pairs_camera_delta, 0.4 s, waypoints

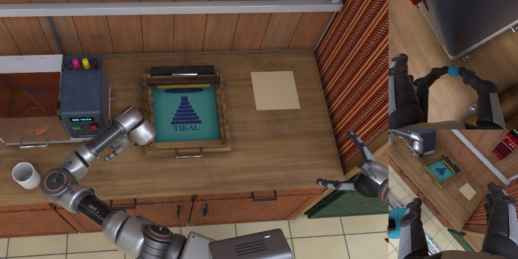R 390 84 1083, -49 -39 78, 60 -80 -2, 126, tips 0 -75 145, 23 74 147, 0 74 147, -23 74 147. L -319 35 1623, -59 11 80, 49 -74 46, 16, tips 0 18 144, 23 -89 139, 0 -15 146, -23 -89 139. Base. Camera 1561, 6 -42 -90

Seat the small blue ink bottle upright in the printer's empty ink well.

R: position x=+0 y=+0 z=+0 | L: position x=+20 y=-2 z=-29 rotation rx=-0.1 ry=-0.1 rz=+0.0 grip=-15 thumb thumb_x=+0 thumb_y=-14 thumb_z=-6 index index_x=+0 index_y=+9 index_z=+5 middle middle_x=+0 middle_y=+21 middle_z=-10 ring ring_x=+0 ring_y=+9 ring_z=+5 | base forward=+0 left=+0 turn_left=+0.0
